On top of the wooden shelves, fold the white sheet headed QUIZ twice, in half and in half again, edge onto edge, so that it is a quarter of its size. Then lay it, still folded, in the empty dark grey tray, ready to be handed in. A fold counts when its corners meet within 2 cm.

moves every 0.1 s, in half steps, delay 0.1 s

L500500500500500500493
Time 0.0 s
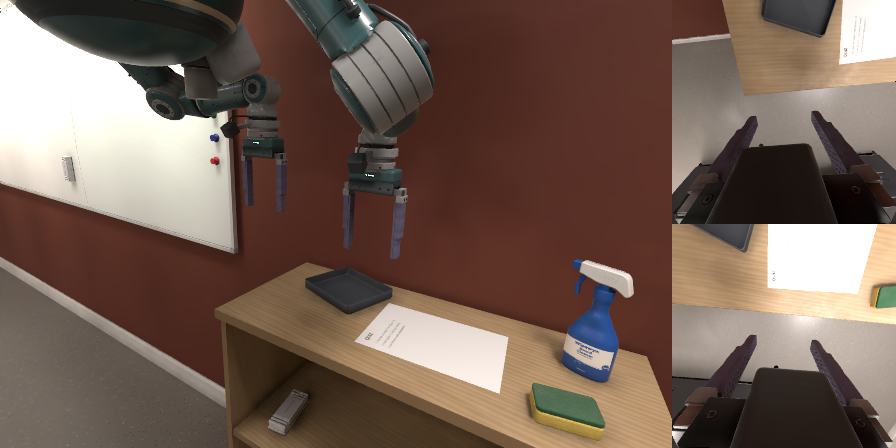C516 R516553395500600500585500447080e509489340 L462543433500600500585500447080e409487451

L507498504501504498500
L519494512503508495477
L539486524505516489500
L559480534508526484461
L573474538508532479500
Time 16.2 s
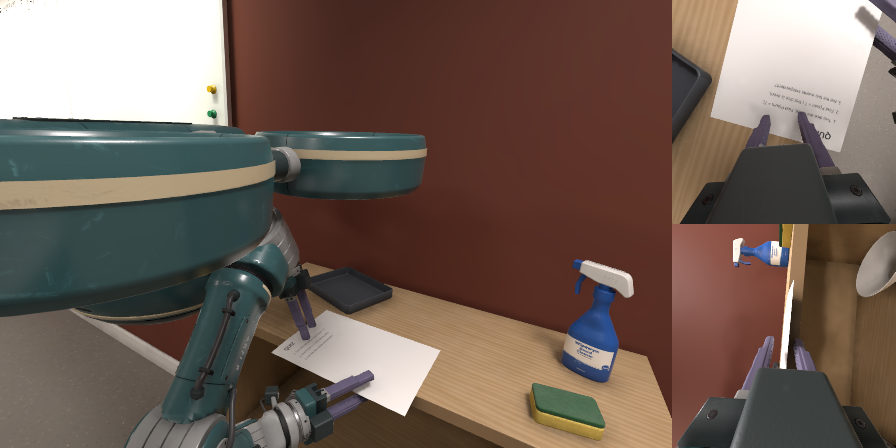C516 R519614386583499556500600501030e464575314 L485614427532595493479500402040e417566459

R506500506 L445510532503500511500
R504500505499500502500 L460510522502500508500
L477510511
R500502500 L487510506501500506500
L492510502
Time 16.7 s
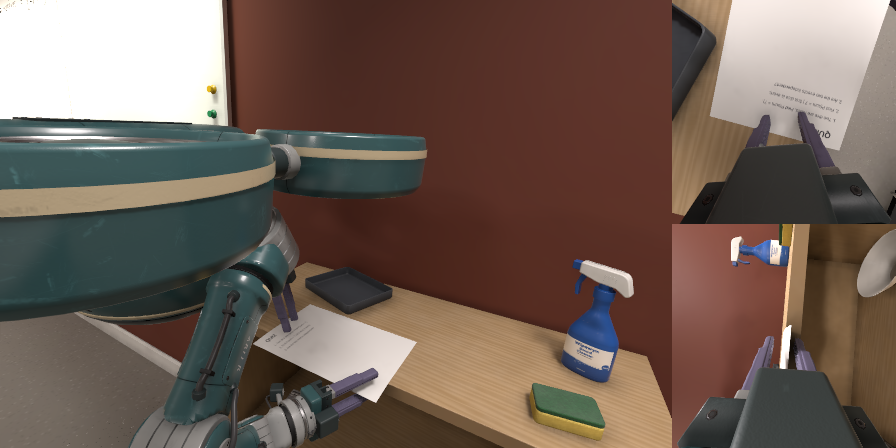C516 R521614387583500556500600500030e464576314 L476614432527596494479500402040e412565462

R497502501500500500470
hold
hold
R498500499
hold
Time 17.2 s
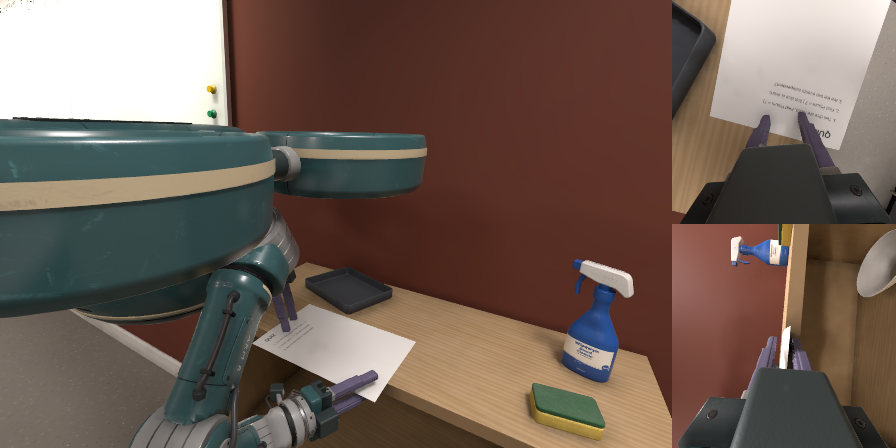C516 R521614387583500556500600500013e464576314 L476614432526596494479500402040e412565462

hold
hold
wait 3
R497502498
hold
hold
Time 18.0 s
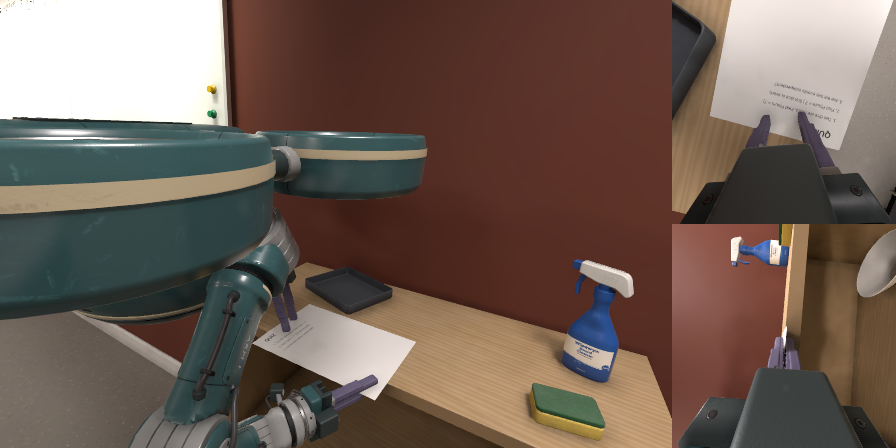C516 R521614387583500556500600500002e464576314 L476614432526596494479500402040e412565462

hold
hold
R497490501495500492500
R497478501489500484500
R494462501481500470500
R491448504474500458500
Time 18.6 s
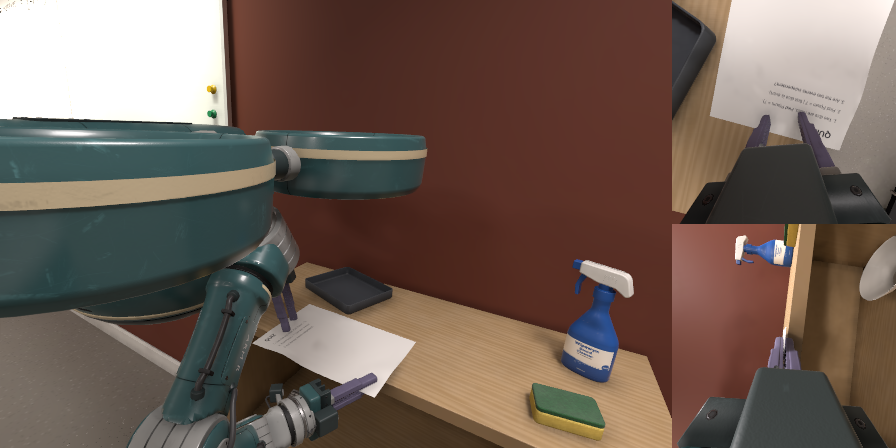C516 R521612387583498556505600497002e464576314 L476614432526596494479500402040e412565462

R484440507469500451500
R479440511468500449500
R477442514469500451500
R472444515469500451500
R467446519468498449500
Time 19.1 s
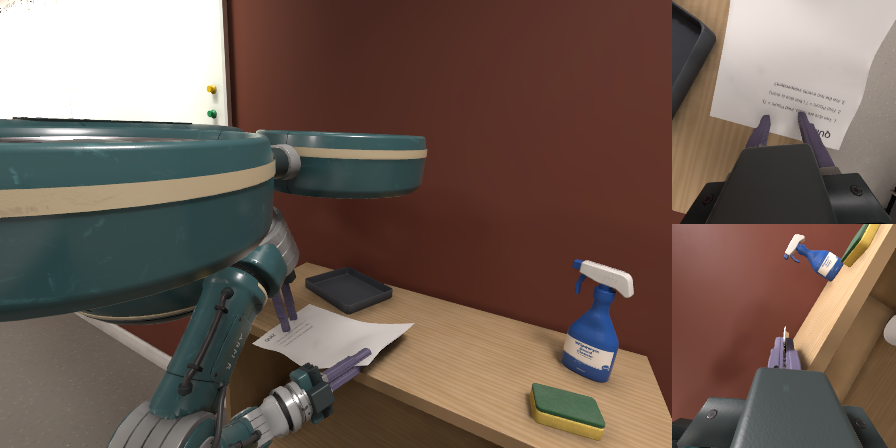C516 R517598389578479559544585471002e460573313 L476614432526596494479500402040e412565462

R463450522468498449500
R461456525469498448500
R458460526471500449500
R455464526469500451500
R453470527469500451500
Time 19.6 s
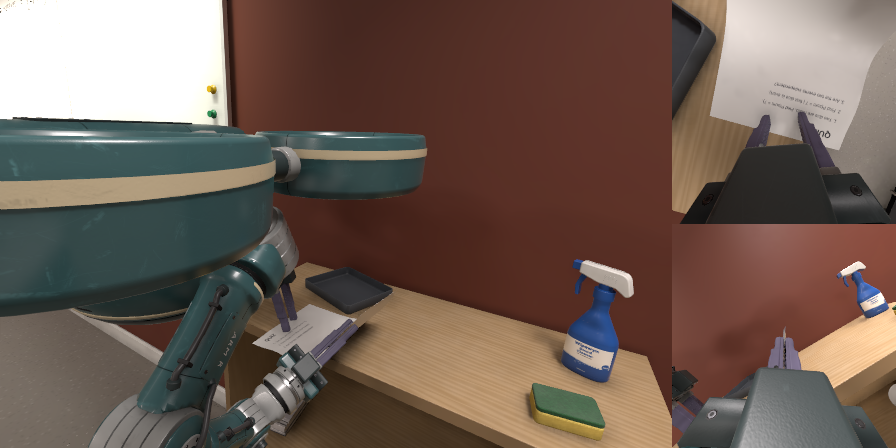C516 R508586395566465566573549453002e457572314 L476614432526596494479500402040e412565462

R452476529468498449500
R451478531469498451500
R449482529469500451500
R448488531469500451500
R449494529468500449500
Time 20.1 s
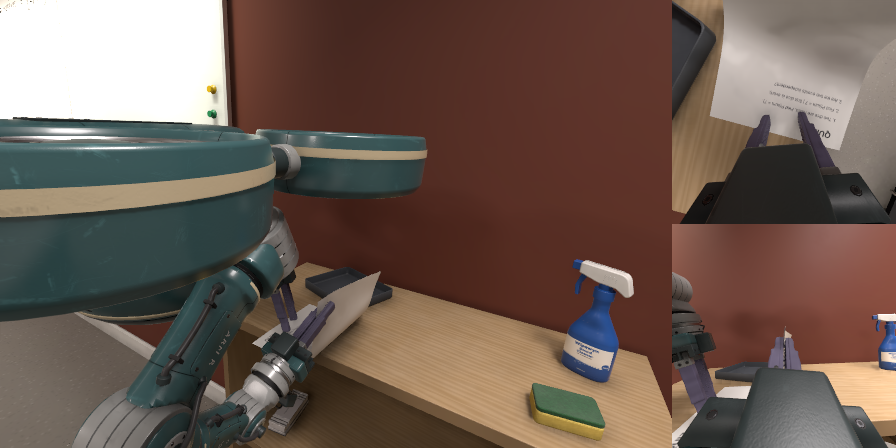C516 R497581402552460576584507446002e454571314 L476614432526596494479500402040e412565462

R451500531468498449500
R449506529469498451500
R448512531469498451500
R449518529467500451500
R452524529467500451500 L494508501
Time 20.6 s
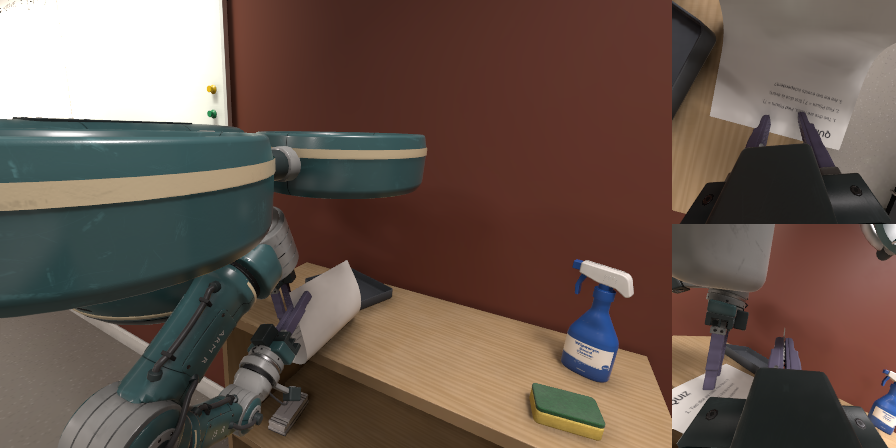C516 R484581410533464587574453452002e451570315 L476614432526596494479500402040e412565462

R453532527469500451500 L492500502
R455540526469498451500 L488488504
R458546526468498449500 L475462513
R464550525467500451500 L462438523
R468558520468500452500 L451438530
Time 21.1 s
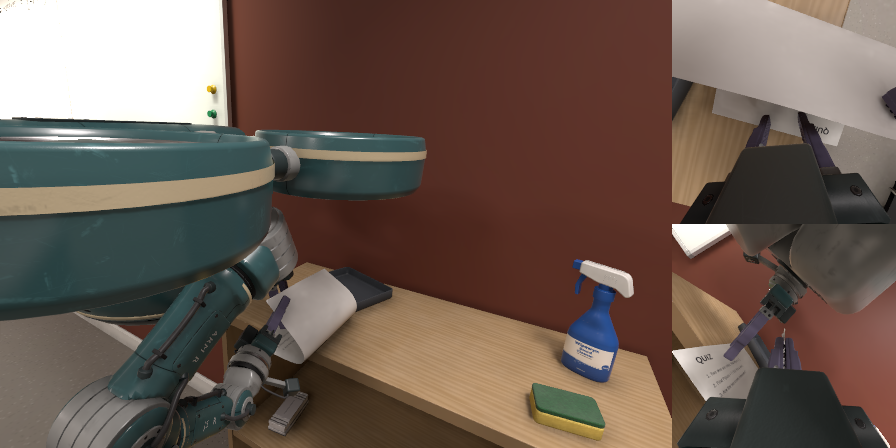C516 R473590417521478595546417470002e447571317 L473609434526597495479500402040e409562465

R471564517469500451500 L449454532
R477570514468498449500 L466476521
R482570510468500452500
R491558506474500463500
R494542501483500475500
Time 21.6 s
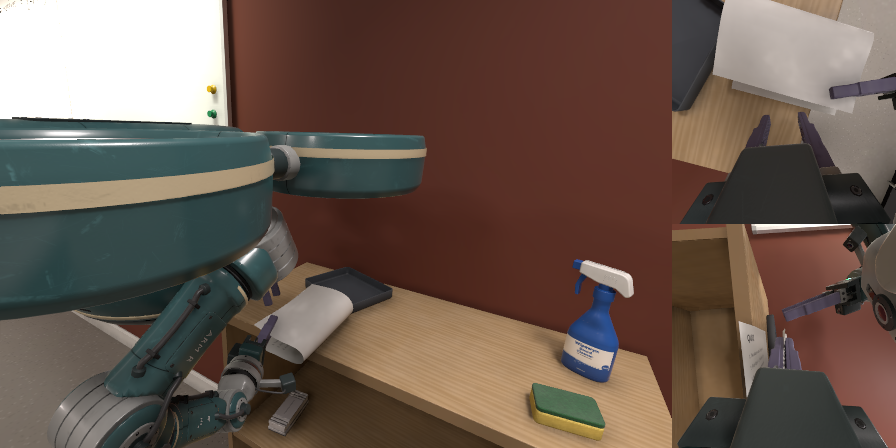C516 R468604420516494599512401492002e444573321 L465601439526597495479500402040e403559468

R497522501491500488500
R499510502496500495500
hold
R500500500
hold
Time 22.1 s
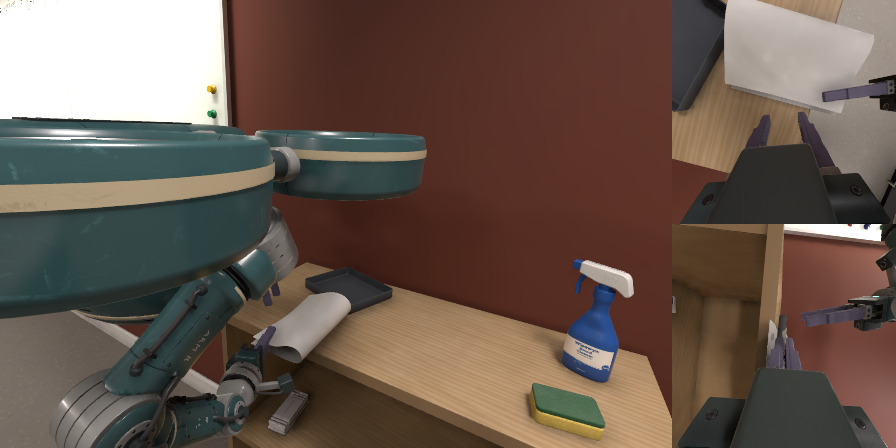C516 R467610421515500599500400500002e443574322 L465601439525597495479500402040e403559468

hold
hold
L511492497500508500508
L525482494501516503527
L544470490502526504500
L562468484501532506539
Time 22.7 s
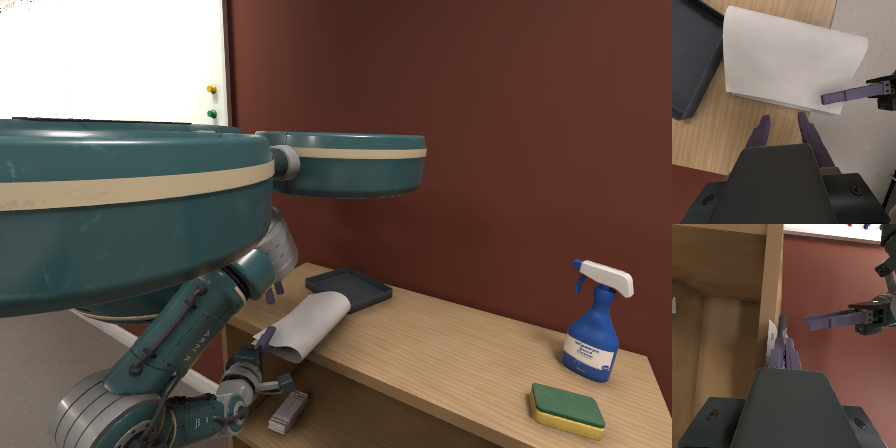C516 R467610421515500599500400500002e443573322 L468599438524597493472500404044e405558468

L580476477502532504500
L594488474501530503500
L602504469502526501500
L598516467502520501500
L584530467
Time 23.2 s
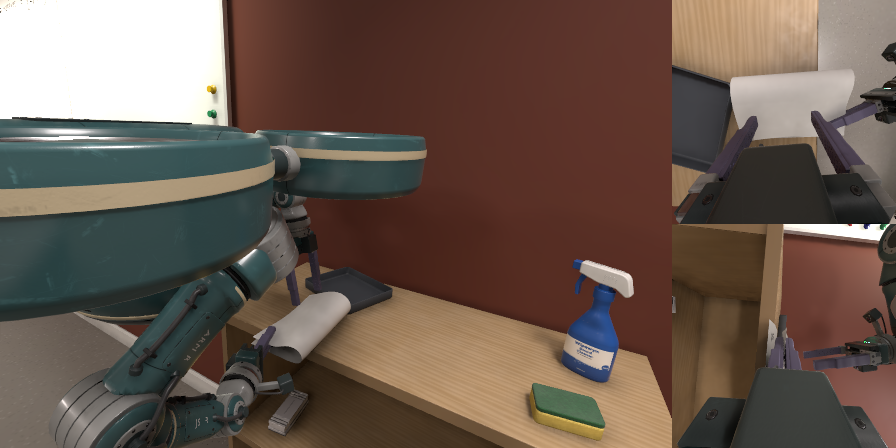C516 R467610421516500599500400500002e443573322 L491596431517598489448499415079e430551457

L563540471501504498500
L544548478
L532550482
L526546485
L523540486
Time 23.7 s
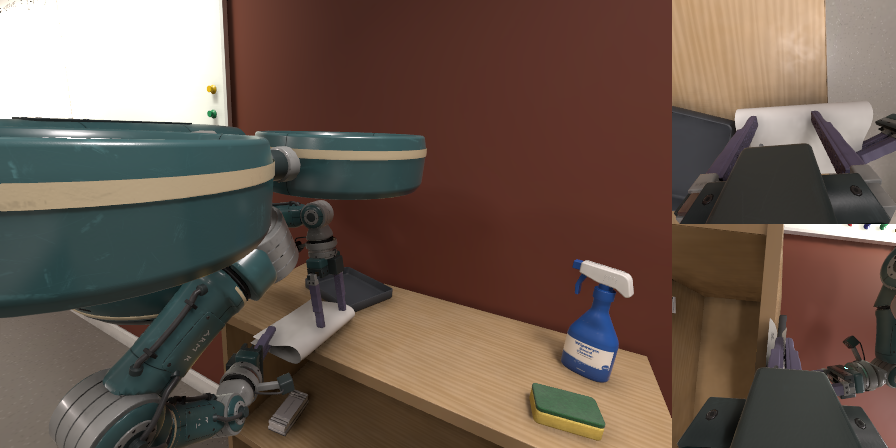C516 R467610421515500599500400500002e443573322 L501606426517598488446499416079e437552448

L521532489
L515526491
L511520493
L508516495
L506518499
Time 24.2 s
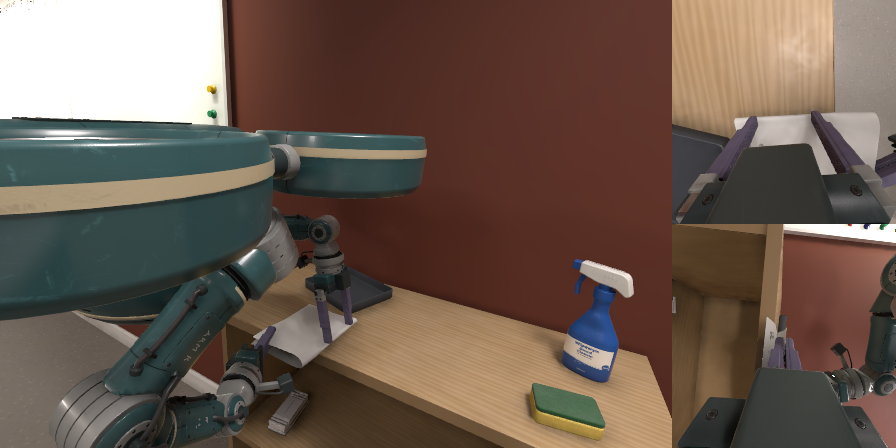C516 R467610421516500599500400500002e443573322 L505613423517598489446500416079e440555442

L503522499
L500518500
hold
hold
L500506500
L497494501500500500490
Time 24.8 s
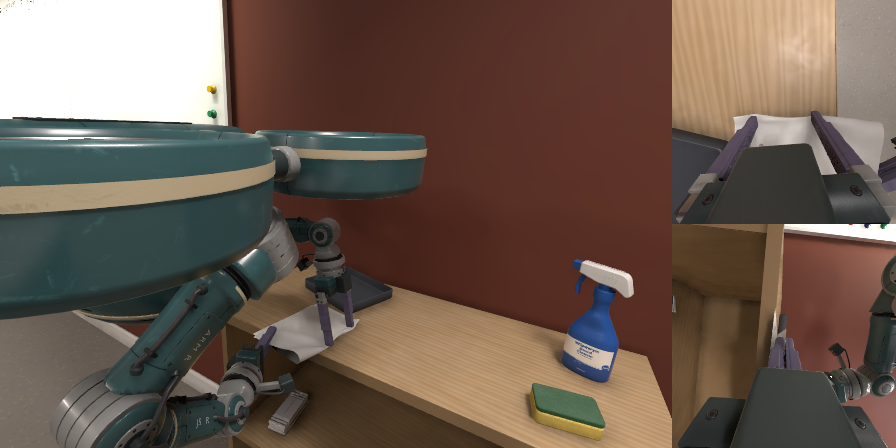C516 R467610421516500599500400500002e443574322 L505614423517598489446500416079e440556441

L486470508502502501490
L471444517502504504490
L448436534505508508500e476468551
L426446544509512512461
L411468553509514515500
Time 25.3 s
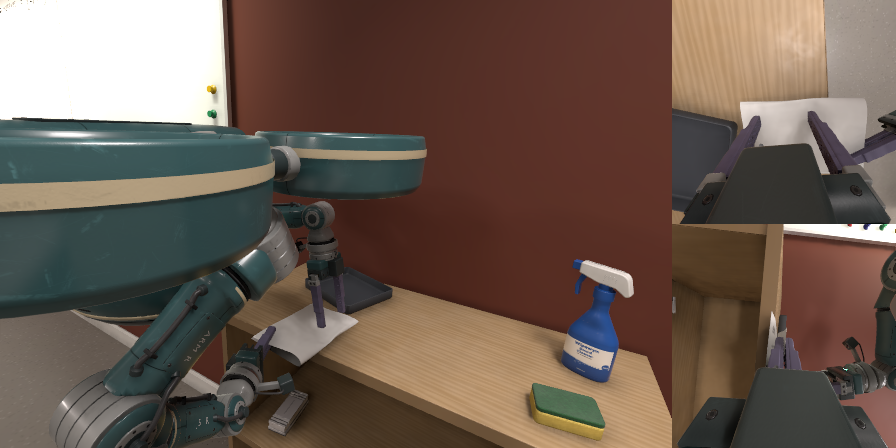C516 R467610421515500599500400500002e443574322 L496603429513599492442501418069e436551450

L404488556509516515460
L403508558509516515460
L409522552509514515460
L428528540509510512464
L453526527506508509500
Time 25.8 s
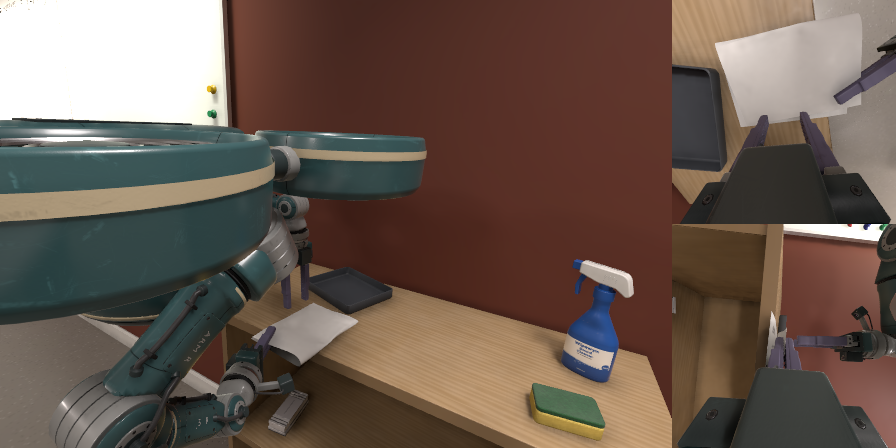C516 R467610421515500599500400500002e444574322 L477604440503600498434501425042e425552460

L475516513
L490506505
hold
hold
hold
L500510500502494504500
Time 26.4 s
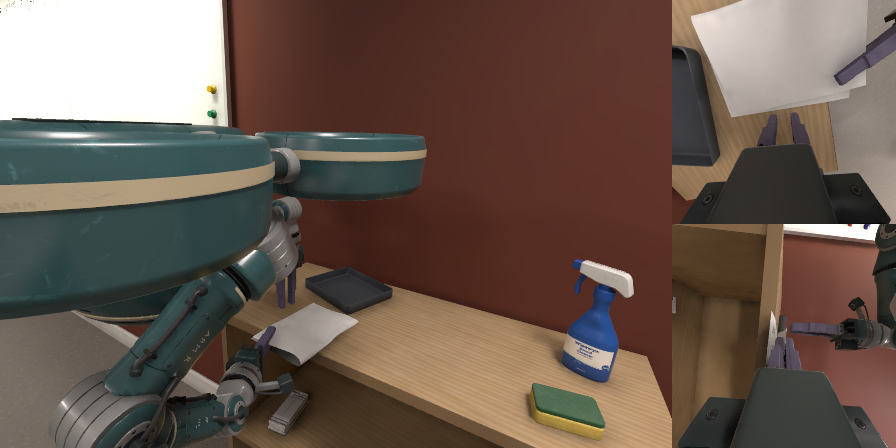C516 R467610421515500599500400500002e443574322 L472606443500600500432500427019e420553463

L498520499505488508500
L498528499505486508500
L498530499504490505500
L500526500
L500520500
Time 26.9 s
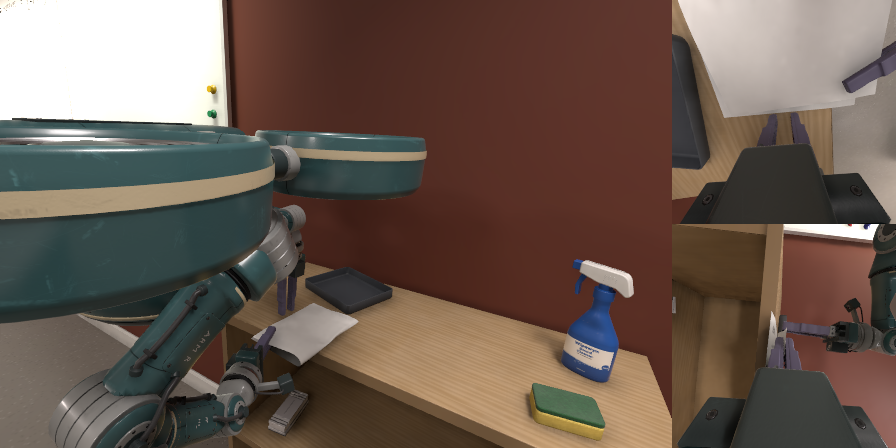C516 R467610421515500599500400500002e443574322 L472612443495600503438499422019e423556461

L500516500
L500514500
L500510500
R500498500
R503488499505500508500
R503474499509500515500
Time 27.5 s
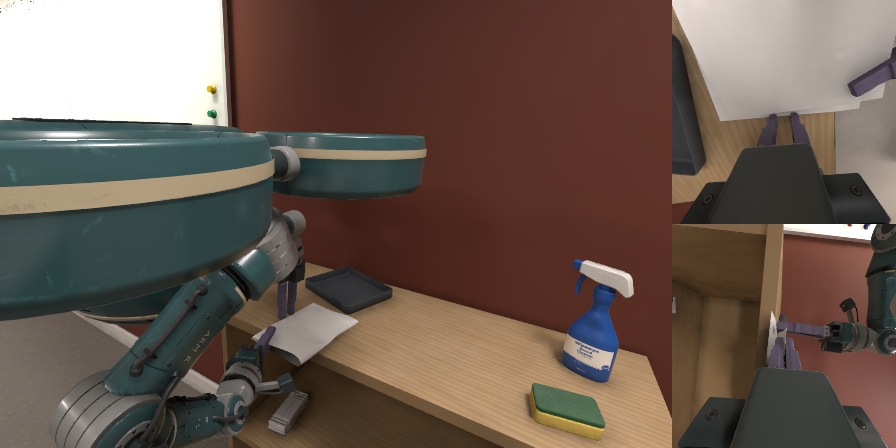C516 R467610421515500599500400500002e443574322 L472614443496600503438500422019e422556461

R507454497518500528500
R511438497525502539500
R516432493531502545500 L499508502
R520432491532504548500 L498508503500502500500
R521438489532506548500 L497508505
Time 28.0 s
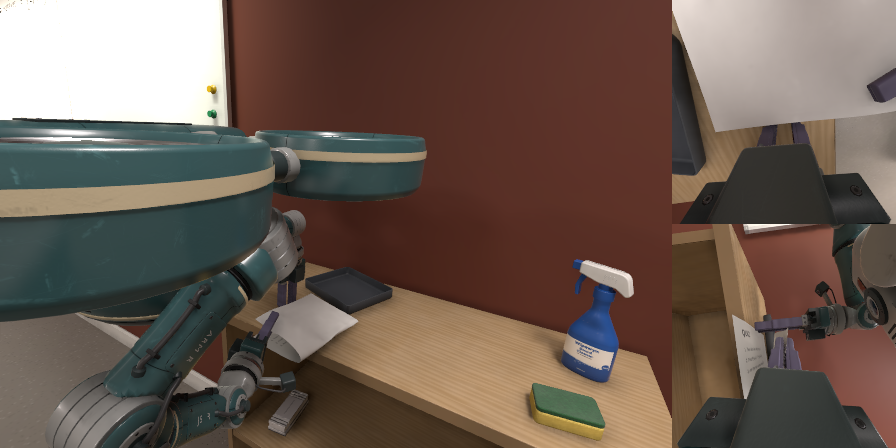C516 R470597420518487597528406482002e445572319 L472614443496600503438500422019e422556461

R523444489533506546500 L496508507500502500500
R527452486534506544500 L495508508501502503500
R528456485534506547500 L495508508501504503500
R529462483533508546500 L495508508
R532468480533508546500 L494508510502504501500
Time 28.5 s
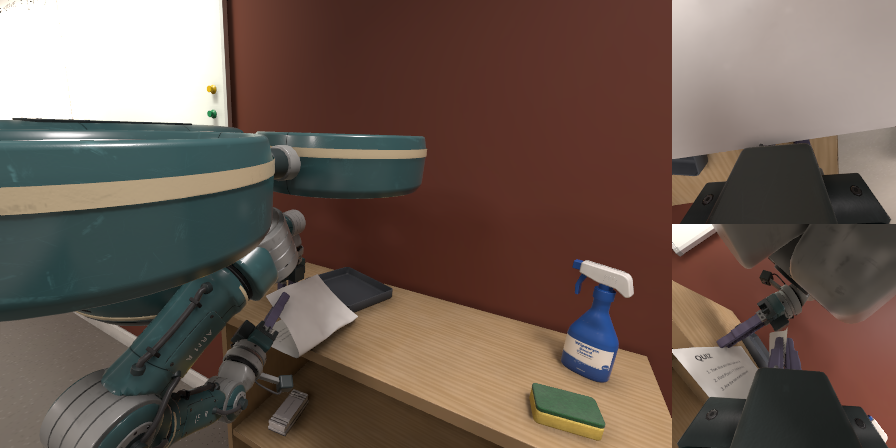C516 R476585417531470590560432457002e444571319 L472614444496600503436499424019e422556461

R533474478534508544500 L494508510
R532480475535508543500 L492508509
R530488474536508544500 L493508507501502503500
R531496472536508544500 L492508509501504503500
R532502471536508544500 L495508508
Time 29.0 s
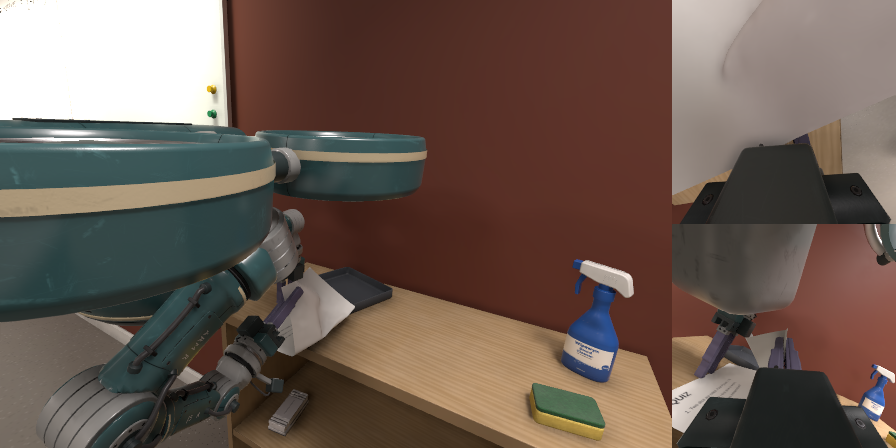C516 R483580411548462579574469440002e443571320 L471614446496600503434500425019e421556462

R532504471536508544500 L495508508500502500500
R532508468537506542500 L493508507502502501500
R533514466537506542500 L493508507
R535520466537504542500 L494508506501502503500
R534524464537504542500
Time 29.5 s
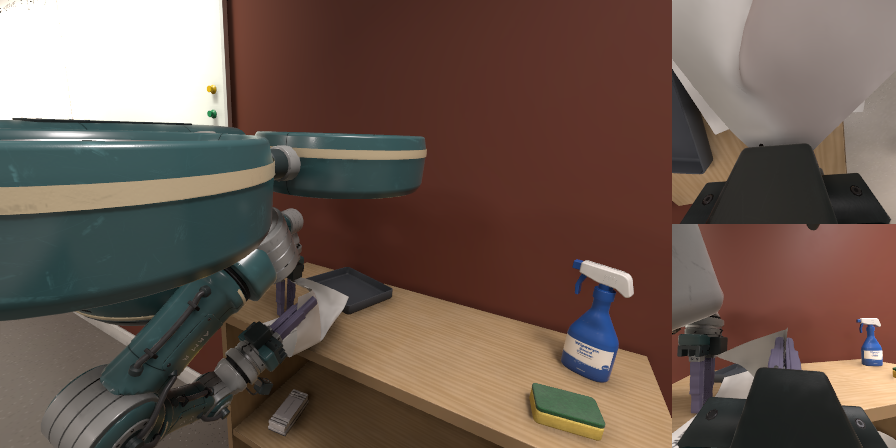C516 R491582404566460564573516434002e442572322 L471614447497600503432500427019e420556462

R535528466539502543500 L495508504
R535532466539502543500 L495508504
R534536467539502540500
R531538470535502538500
R524534477529500532500
